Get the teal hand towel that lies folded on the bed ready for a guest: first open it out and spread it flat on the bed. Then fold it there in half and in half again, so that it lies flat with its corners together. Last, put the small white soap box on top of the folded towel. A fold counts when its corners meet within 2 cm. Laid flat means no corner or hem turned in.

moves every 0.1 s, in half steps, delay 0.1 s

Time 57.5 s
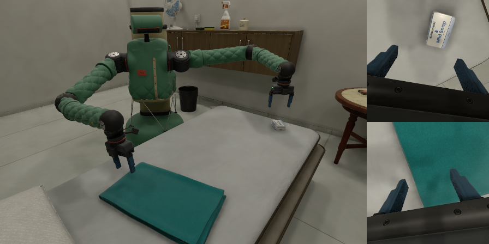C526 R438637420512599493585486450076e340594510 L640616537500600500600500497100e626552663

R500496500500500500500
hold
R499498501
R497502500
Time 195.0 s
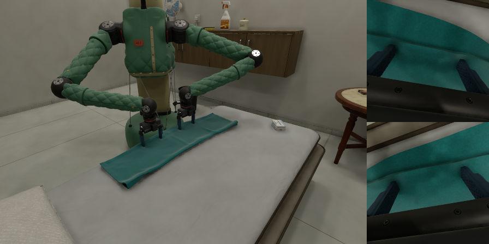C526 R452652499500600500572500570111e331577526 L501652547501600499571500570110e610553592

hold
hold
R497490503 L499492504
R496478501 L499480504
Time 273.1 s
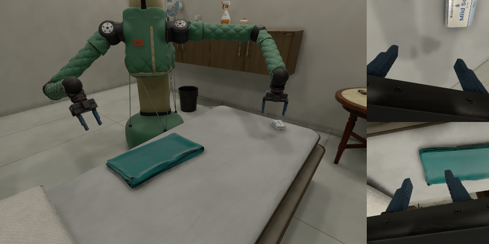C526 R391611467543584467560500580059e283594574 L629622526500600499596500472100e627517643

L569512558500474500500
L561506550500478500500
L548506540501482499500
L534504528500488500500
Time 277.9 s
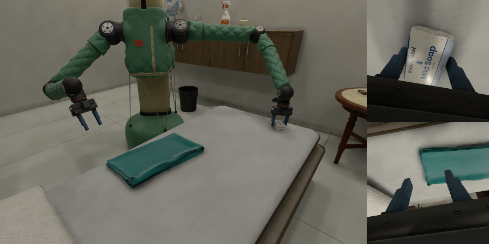C526 R391611467543584467560500580059e283594574 L648651542500600499600500497065e627521643

L500496500500500500496
L500496500500500500496
L499496501500500500496
hold
L499496501500500500496
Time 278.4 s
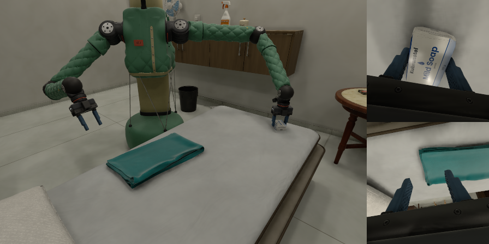C526 R391611467543584467560500580059e283594574 L648651542500600500600500497061e627521643

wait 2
L499482499
L499464499
L499444501
L494430503
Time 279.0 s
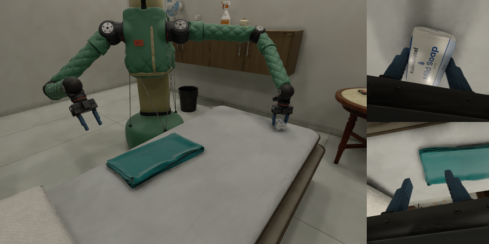C526 R391611467543584467560500580059e283594574 L648647542500600500600500497061e627520644

L476428496500508500500
L455436486500516500500
L438452474500516500500
L428466467500514500500
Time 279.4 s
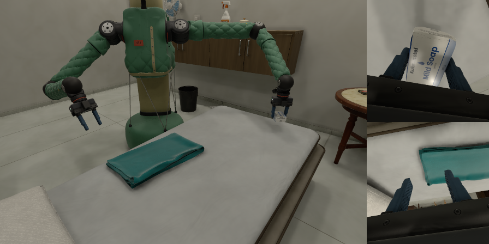C526 R391610467543584467560500580059e283594574 L643634541500600499600500491061e627514648

L419474467500512500500
L415474466500510500500
L415476466500510500500
L417480465500510500500
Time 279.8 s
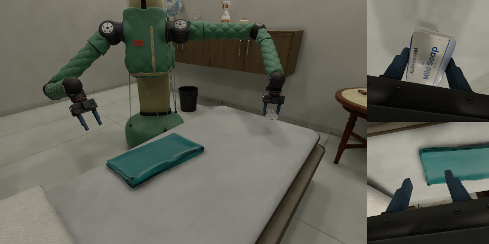C526 R391611467543584467560500580059e283594574 L626628533500600500598499482061e627515646

L417482462500508500500
L414486462500508500500
L415488463500508500500e499526453
L415490463499508501500
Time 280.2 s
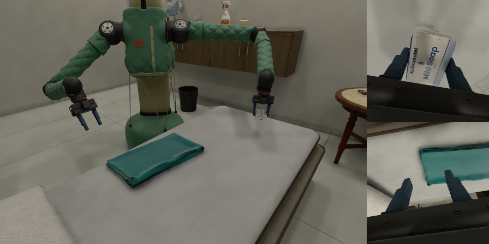C526 R391611467543584467560500580059e283594574 L608625525501600500597499475061e627520640

L407486457499510501500
L410488460500510500500
L415490463500508500500
L417490465500508500500
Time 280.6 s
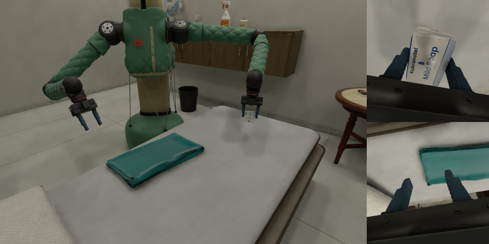C526 R391611467543584467560500580059e283594574 L590623517500600499595500469061e626525630

L418492466500508500500
L417494467500508500500
L415496466500510500500e482530434
L415496466500510500500e479528431
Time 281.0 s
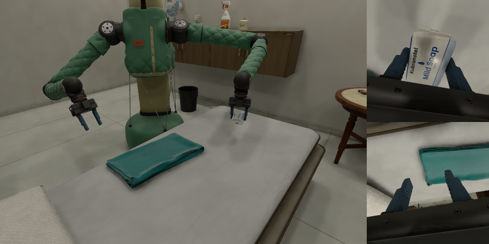C526 R391611467543584467560500580059e283594574 L572622509500600500593500463061e623532619

L414496467500510500500
L412498469500510500500
L415498469499510501500
L417498470500510500500
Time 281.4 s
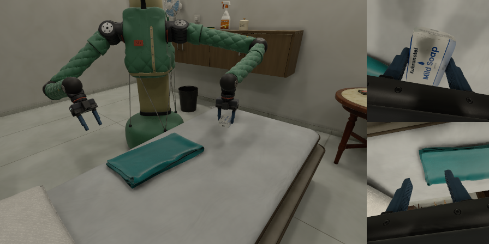C526 R391611467543584467560500580059e283594574 L553623501500600500590500456061e619538605

L421498472500508500500
L421498472500508500500e466524432
L421498472500510500500
L417498470499510499500
